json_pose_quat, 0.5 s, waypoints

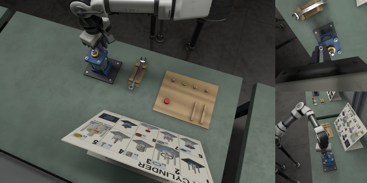R 661 -198 157, 0 0 -100, 98 -19 0, 12. Base. Camera 970 97 747, -29 -16 -94, -35 94 -5
{"arm": {"position": [0.661, -0.198, 0.157], "rotation": [0.003, -0.772, -0.635, 0.001], "gripper": 0.012}, "base": [0.000, 0.000, 0.000]}

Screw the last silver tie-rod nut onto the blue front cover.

{"arm": {"position": [0.662, -0.198, 0.154], "rotation": [0.002, -0.773, -0.635, 0.001], "gripper": 0.000}}
